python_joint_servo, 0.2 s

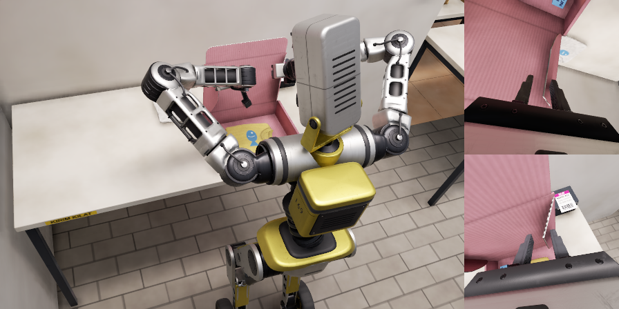R joints 121 27 -117 115 -119 70 100, 515 -89 259, 72 -5 -69, -6 -100 0, 35. L joints 120 35 -115 121 -120 75 101, 499 135 258, 71 11 -70, -15 99 0, 34. Torso joints 415. Base. Camera -539 495 1196, 59 -25 -77, -28 -95 9
right.servo_j([2.104, 0.470, -2.036, 2.009, -2.070, 1.219, 1.739])
right.gripper.move(0.035)
left.servo_j([2.090, 0.609, -2.016, 2.113, -2.097, 1.315, 1.761])
left.gripper.move(0.034)
torso.move(0.415)
base.move(0.000, 0.000, 0.000)

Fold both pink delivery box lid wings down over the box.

right.servo_j([2.106, 0.478, -2.036, 2.021, -2.072, 1.218, 1.740])
right.gripper.move(0.034)
left.servo_j([2.092, 0.616, -2.016, 2.124, -2.098, 1.315, 1.761])
